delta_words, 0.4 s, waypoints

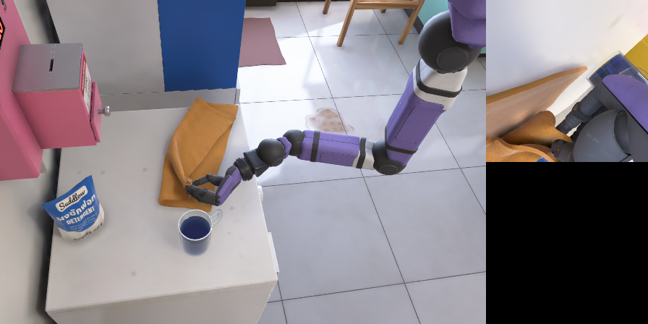R -49 957 580, -99 6 8, -5 41 -91, 0, tips 16 40 121, 22 56 121, 3 50 124, -13 48 120, -27 49 106. Base. Camera 1009, 8 81 58, 100 -9 0

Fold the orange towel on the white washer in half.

R right 6 down 5 near 1 tipaway 2 tipright 1t505537475i497474487m503485492r500501500l500500501 B500500500
